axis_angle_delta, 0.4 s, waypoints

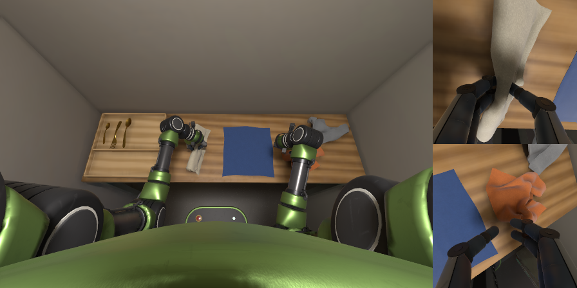R 420 -327 124, 13 -38 -92, -35 -88 31, 18, tips 0 -19 145, 12 17 147, -12 17 147. L 460 98 45, 0 -4 -100, 0 -100 4, 0, tips 0 9 144, 12 -9 146, -12 -6 148. Base. Head 0 66. Camera 92 0 916, 41 0 -91, 0 -100 0

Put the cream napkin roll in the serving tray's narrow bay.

right position: 0.0 0.0 0.0; thumb: 0.0 0.0 0.0; index: 0.0 0.0 0.0; middle: 0.0 0.0 0.0
left position: 0.0 0.6 2.1; rotation: 0.54 0.78 0.33 0.1; thumb: 0.0 -1.8 -0.9; index: 0.0 1.4 -0.6; middle: 0.0 1.8 -0.9
base: 0.0 0.0 0.0
head: 0.1 0.0
